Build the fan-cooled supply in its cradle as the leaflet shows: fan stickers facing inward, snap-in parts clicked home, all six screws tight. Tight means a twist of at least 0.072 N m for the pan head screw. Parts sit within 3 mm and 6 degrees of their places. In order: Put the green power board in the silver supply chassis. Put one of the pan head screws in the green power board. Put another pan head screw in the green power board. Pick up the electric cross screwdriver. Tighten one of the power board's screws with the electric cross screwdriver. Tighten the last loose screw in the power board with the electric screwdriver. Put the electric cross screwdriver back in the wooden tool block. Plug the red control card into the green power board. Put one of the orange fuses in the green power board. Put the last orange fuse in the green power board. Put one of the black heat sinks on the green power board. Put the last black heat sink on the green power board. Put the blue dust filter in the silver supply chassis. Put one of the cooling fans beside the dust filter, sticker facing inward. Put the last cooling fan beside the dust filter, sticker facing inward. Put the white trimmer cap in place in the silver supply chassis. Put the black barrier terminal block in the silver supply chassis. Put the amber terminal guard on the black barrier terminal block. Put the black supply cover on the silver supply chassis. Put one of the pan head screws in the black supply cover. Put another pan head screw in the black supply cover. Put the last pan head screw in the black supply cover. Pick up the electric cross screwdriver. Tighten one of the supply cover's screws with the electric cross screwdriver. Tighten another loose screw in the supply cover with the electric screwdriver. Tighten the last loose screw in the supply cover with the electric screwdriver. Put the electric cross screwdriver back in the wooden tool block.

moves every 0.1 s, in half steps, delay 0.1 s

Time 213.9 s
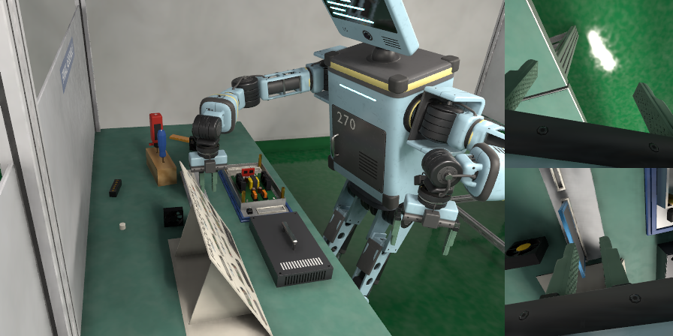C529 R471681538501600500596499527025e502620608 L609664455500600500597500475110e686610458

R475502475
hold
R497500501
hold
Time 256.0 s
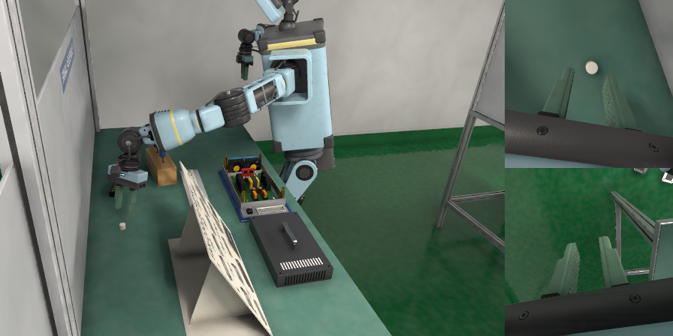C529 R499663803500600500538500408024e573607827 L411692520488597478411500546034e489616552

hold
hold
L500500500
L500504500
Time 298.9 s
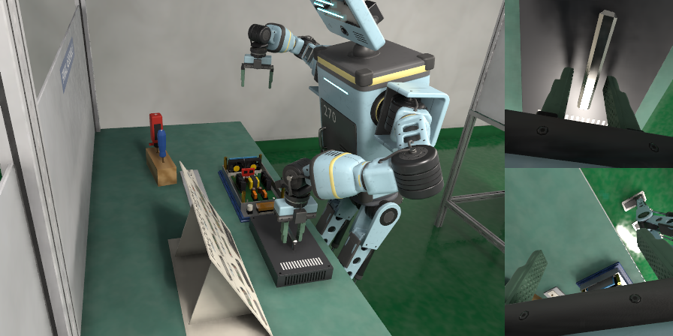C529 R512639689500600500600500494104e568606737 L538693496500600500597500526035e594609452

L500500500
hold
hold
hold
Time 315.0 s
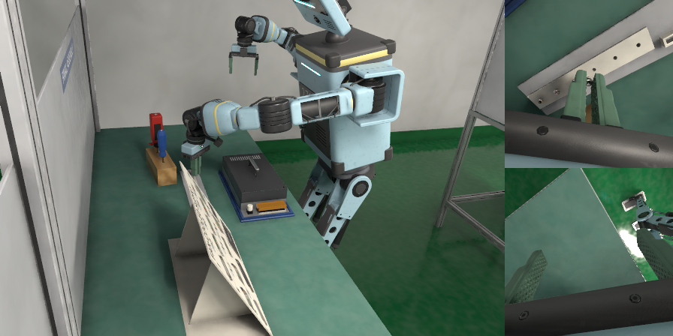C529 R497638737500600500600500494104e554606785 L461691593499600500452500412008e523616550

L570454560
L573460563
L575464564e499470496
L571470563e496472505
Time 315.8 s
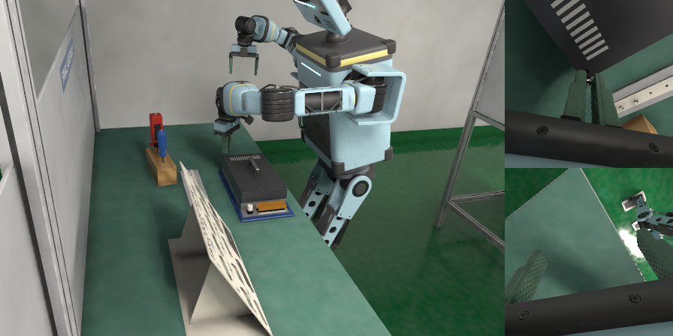C529 R497639737500600500600500494104e553606785 L486682614500600500452500412008e523609549

hold
hold
L501508498
L501516496
L501514496
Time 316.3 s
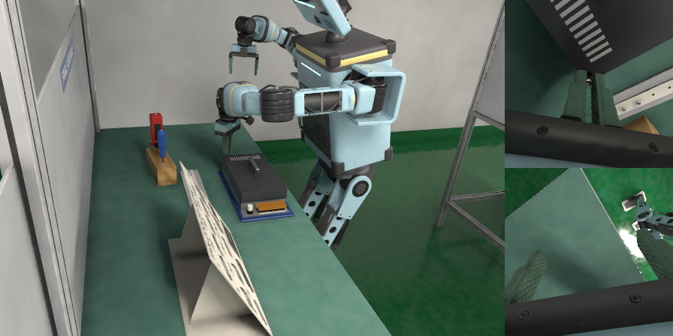C529 R497639737500600500600500494104e554606785 L486683614500600500452500412008e523610548

hold
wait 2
L500502500
L500504500
L500506500
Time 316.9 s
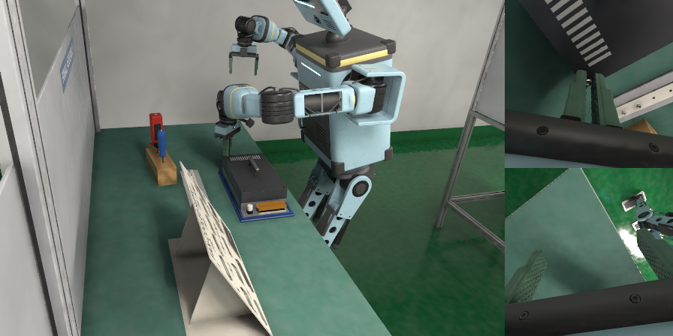C529 R497639737500600500600500494104e553606785 L486684613500600500452500412008e524610548

L500506500
L500506500
L500508500
L500500500
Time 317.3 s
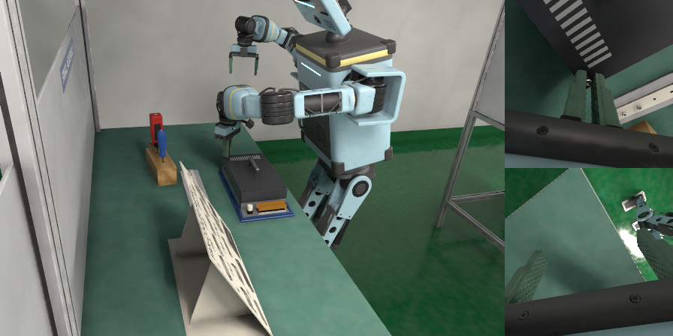C529 R497639737500600500600500494104e554606785 L486685613500600500452500412008e524611548

hold
hold
hold
hold
hold
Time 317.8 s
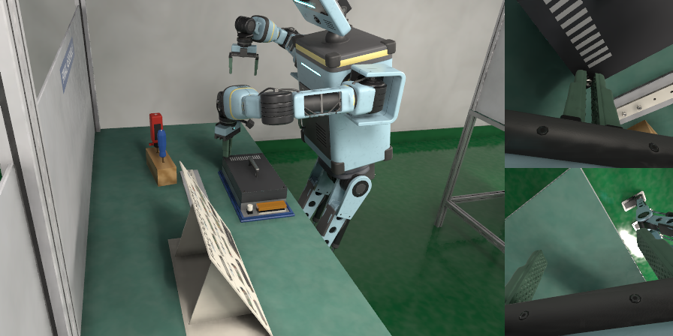C529 R497639737500600500600500494104e553606785 L486685613500600500452500412008e523611548

L499500502
L499494502
L499490502
L500492500
hold
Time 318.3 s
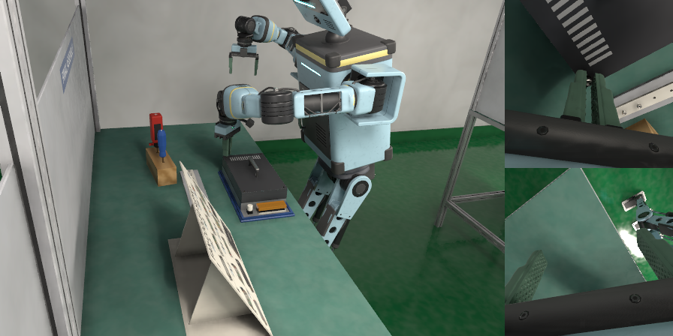C529 R497639737500600500600500494104e554606785 L486684614500600500452500412008e523610548

hold
hold
L500502500
L500504500
hold
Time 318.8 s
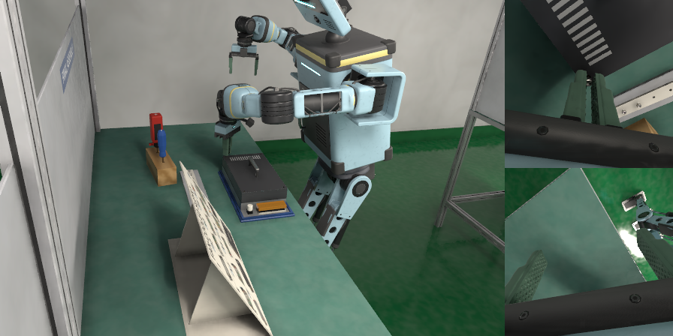C529 R497639737500600500600500494104e554606785 L486684613500600500452500412008e523610548

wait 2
L500502500
hold
L500504500
L500506500
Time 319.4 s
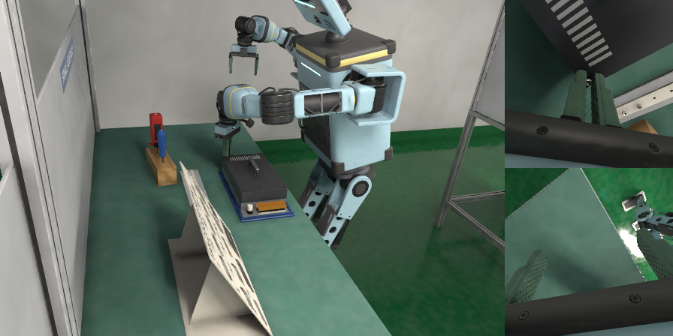C529 R497639737500600500600500494104e554606785 L486684613500600500452500412008e523611548

L500508500
L500506500
L500500500
hold
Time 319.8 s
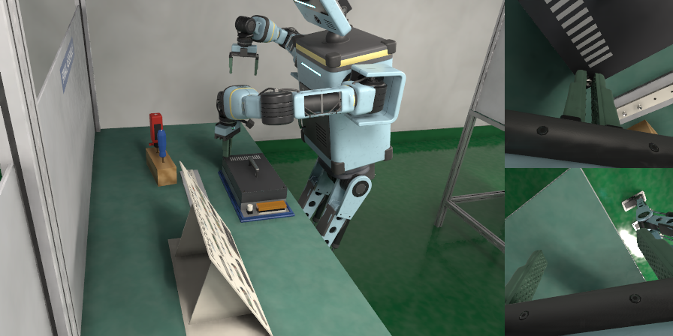C529 R497639737500600500600500494104e554606785 L486685613500600500452500412008e523611549

hold
hold
hold
hold
L500494500
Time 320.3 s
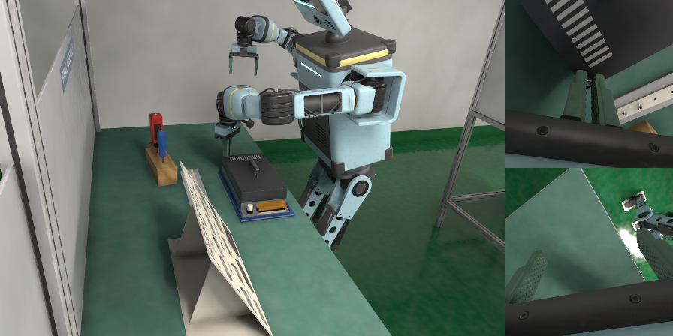C529 R497639737500600500600500494104e553606785 L486685613500600500452500412008e523611549

L500490500
L500492500
L500498500
hold
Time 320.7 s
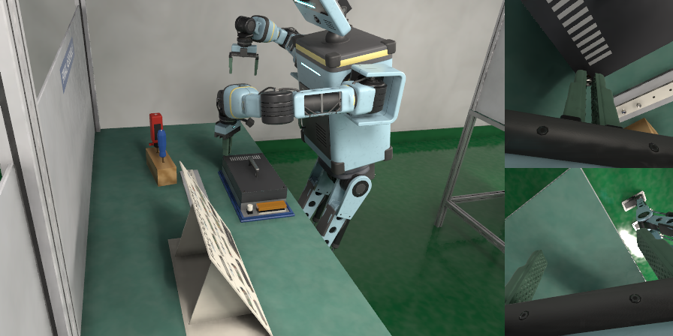C529 R497639737500600500600500494104e554606785 L486684613500600500452500412008e524610548

hold
L500502500
hold
L500502500
L500502500
hold
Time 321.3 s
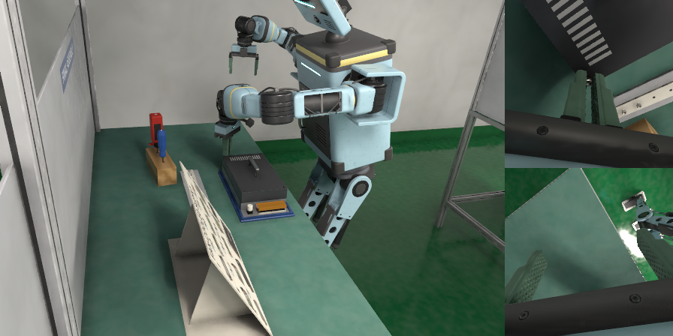C529 R497639737500600500600500494104e554606785 L486684613500600500452500412008e523611548

hold
L500502500
L500504500
L500504500
hold
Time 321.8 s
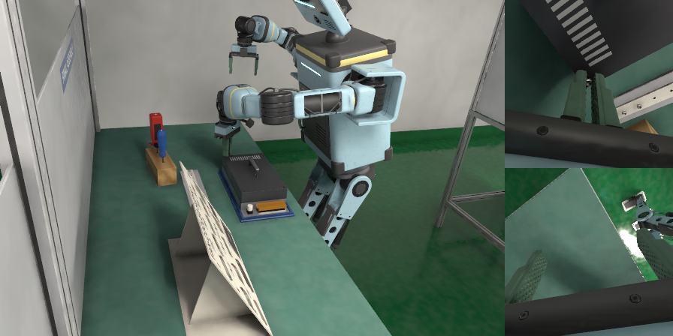C529 R497639737500600500600500494104e554606785 L486685613500600500452500412008e523611548

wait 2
L500502500
L500504500
L500504500
L500504500
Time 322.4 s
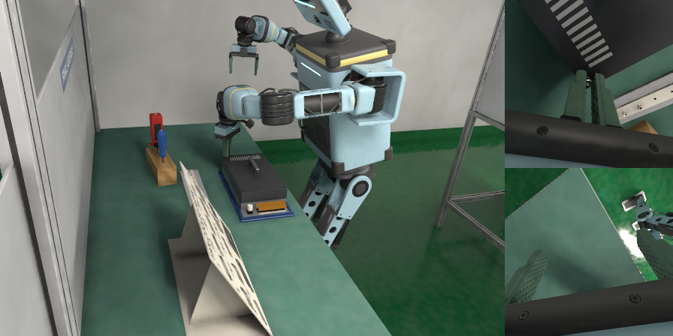C529 R497639737500600500600500494104e554606785 L486685613500600500452500412008e523611549

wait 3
L501504498
L499504498
L498502499
L499502502
hold
L502504501
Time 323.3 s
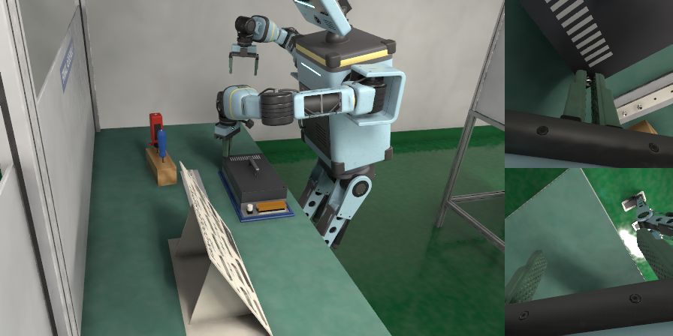C529 R497639737500600500600500494104e553606785 L486685614500600500452500412008e523611549

L502502501
L502502501
L500502500
L500504500
hold
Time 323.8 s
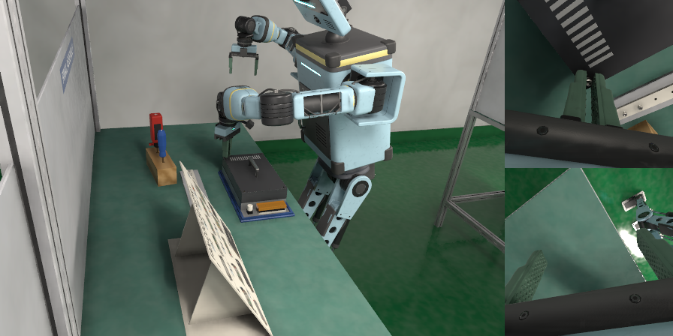C529 R497639737500600500600500494104e554606785 L486686614500600500452500412008e523612549

L500504500
L500506500
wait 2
L500504500
hold
L500502500
hold
L502502501
L501502498
L499502498
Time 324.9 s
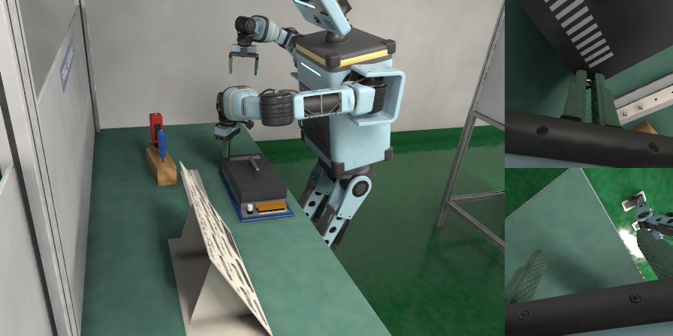C529 R497639737500600500600500494104e553606785 L486686614500600500452500412008e523612549

L498502499
L498504501
hold
L499502502
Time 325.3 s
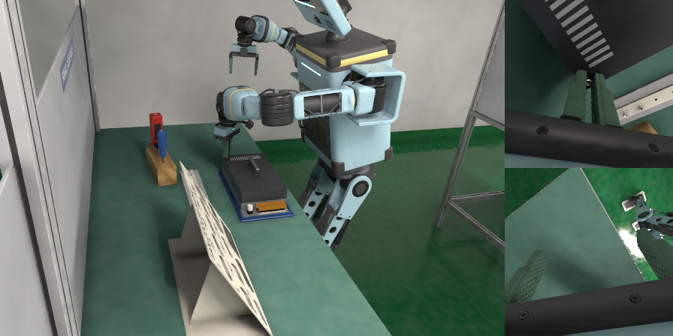C529 R497639737500600500600500494104e554606785 L486686614500600500452500412008e523612549

L501504502
L504502501
hold
L504504499
L505504497
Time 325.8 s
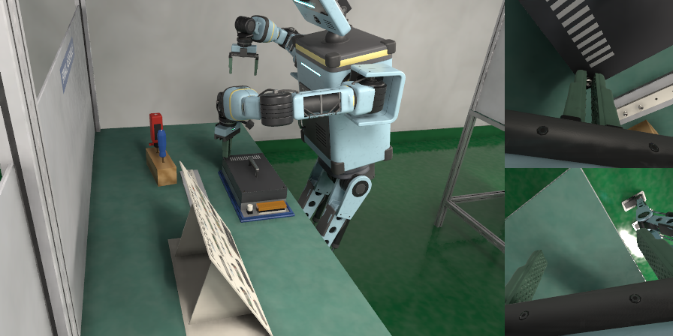C529 R497639737500600500600500494104e553606785 L486686614500600500452500412008e523612549

L506504495
L506504493
hold
L504504495
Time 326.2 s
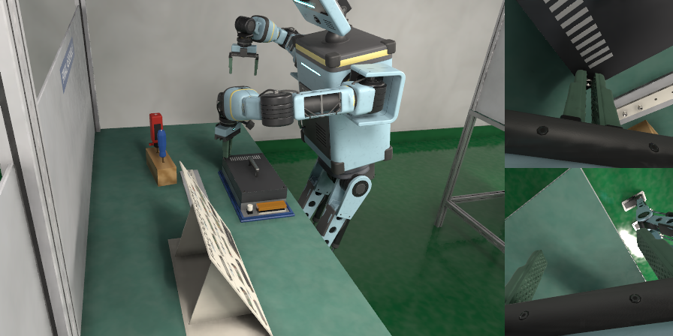C529 R497639737500600500600500494104e554606785 L486686613499600501452500412008e524612548

L502504494
L499504496
L499504498
hold
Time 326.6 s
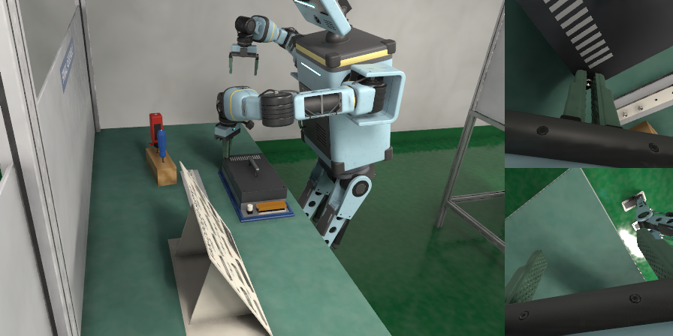C529 R497639737500600500600500494104e554606785 L486686613500600501452501413008e524612548

L498504499
hold
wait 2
L496502499
L496502501
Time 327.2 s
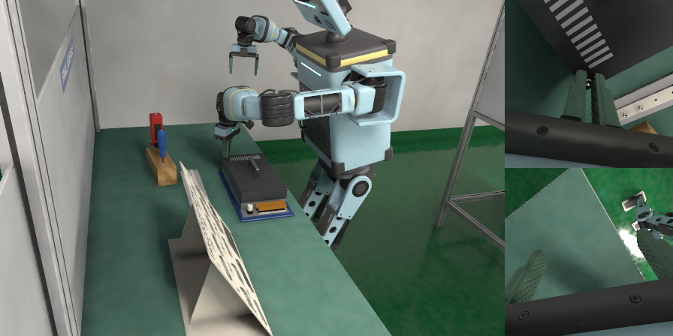C529 R497639737500600500600500494104e553606785 L486686613500600500452500412008e523612549

L494504500
L496502501
L498502501
L499502502
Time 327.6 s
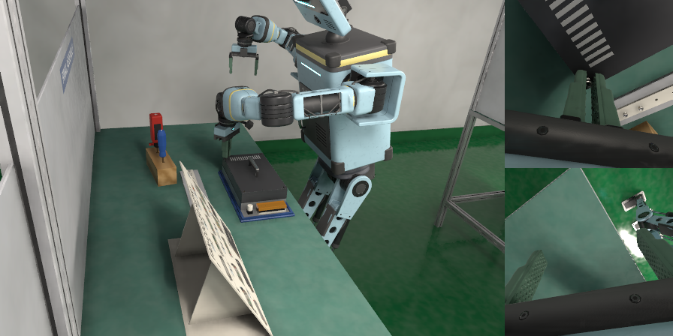C529 R497639737500600500600500494104e553606785 L486686614501600500452500412008e523612549

hold
L499504502
L500504500
hold
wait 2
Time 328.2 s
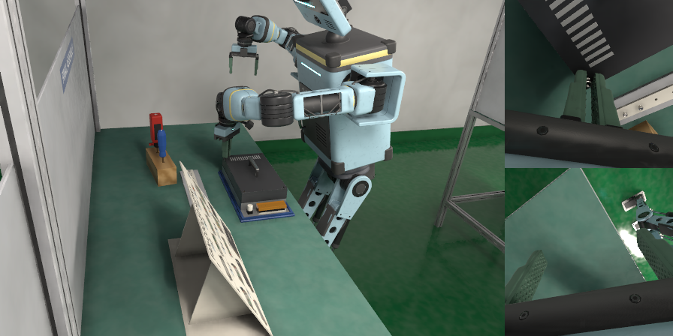C529 R497639737500600500600500494104e554606785 L486686614500600500452500412008e523612549

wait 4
L500502500
hold
hold
L500504500
hold
hold
L501502498
L499504498
L498504499
L498504501
hold
L499502502
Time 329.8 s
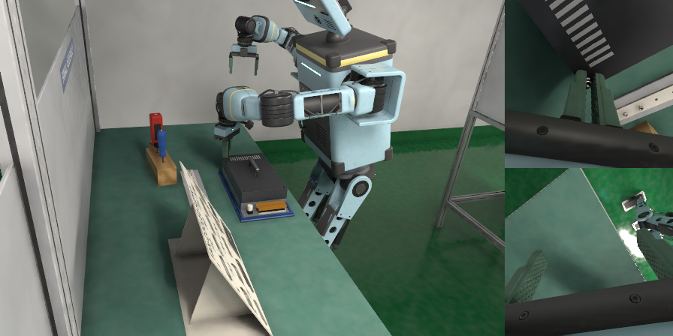C529 R497638737500600500600500494104e554606785 L486686614500600500452500412008e523613549

hold
L501504504
L501502502
L504502501500500500500
hold
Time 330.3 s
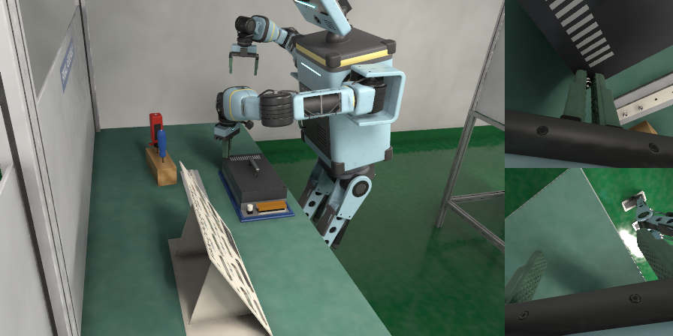C529 R497639737500600500600500494104e553606785 L486686614500600500452500412008e523612549

L504504501
L504504499
L505504497
L503504497
hold
L502504494
L500504494
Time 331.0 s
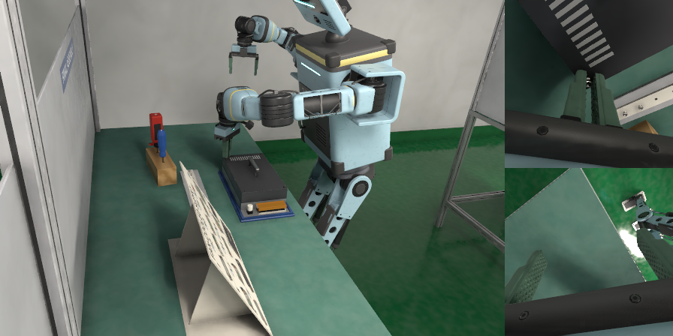C529 R497639737500600500600500494104e554606785 L486686614500600500452500412008e524613548

hold
L497504495
L495504494
L495504496
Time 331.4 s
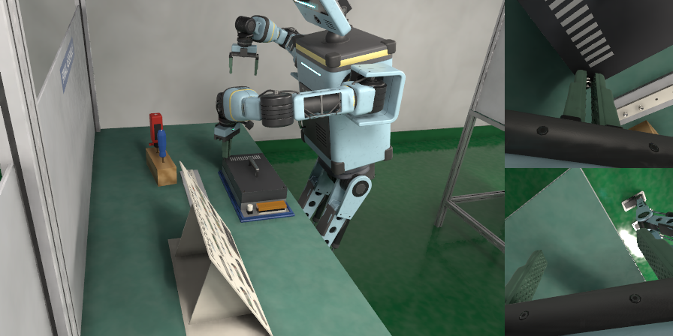C529 R497639737500600500600500494104e554606785 L486686614500600500452501413008e523613549

hold
L498500499500500500500
hold
hold
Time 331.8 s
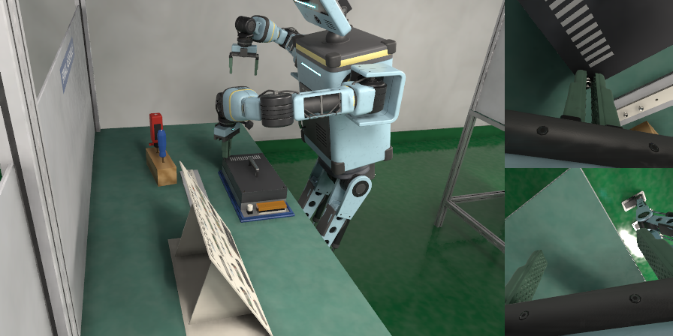C529 R497639737500600500600500494104e553606785 L486686614501600500451501413008e523613549

hold
hold
L498500499500500500514
L498500499500500500508
hold
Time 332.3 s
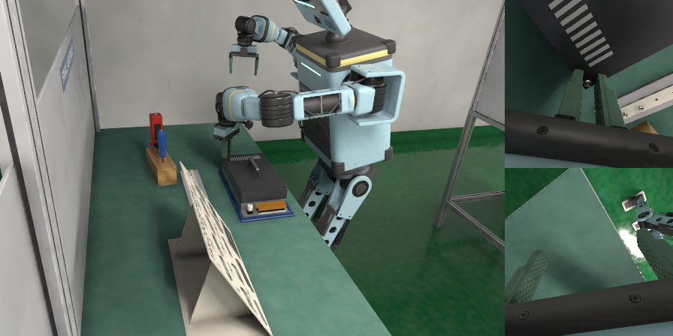C529 R497639737500600500600500494104e554606785 L485686613501600500451501413020e523613549

hold
hold
hold
L500494500
L498486499500498500500
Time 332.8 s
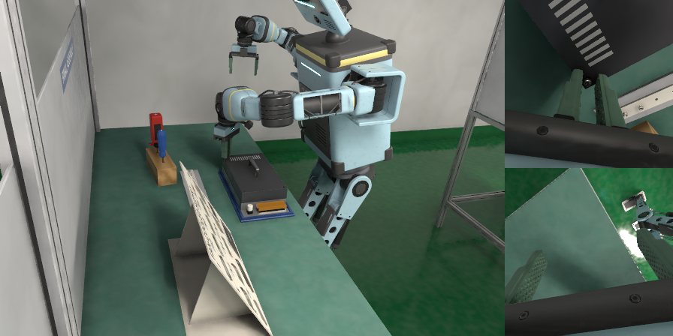C529 R497639737500600500600500494104e554606785 L485686614501600500451501413016e523613549

L488474492500490500505
L472468483500480500500
L452486473500466500497
L439510466500454500500
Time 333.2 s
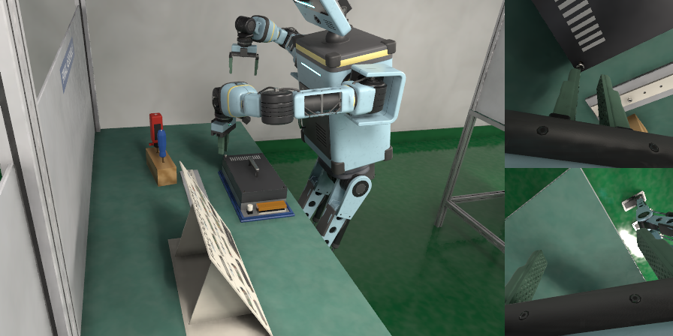C529 R497638737500600500600500494104e554606785 L479681610501600500465500406018e523611549

L443522469500456500500
L452522473499466502500
L459524477499470502500e496510515
L457528477499468502500e494512519
